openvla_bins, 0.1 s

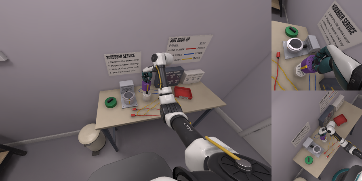R 86 -81 720, 0 72 69, -82 -40 41, 14, tips 15 32 124, 22 61 125, 3 61 125, -12 55 122, -28 57 109. Base. Camera 658, 0 -72 -70

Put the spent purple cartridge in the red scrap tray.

128 128 128 128 128 128 0 128 128 128 128 128 128 128 128 128 128 128 128 128 128 128 128 121 129
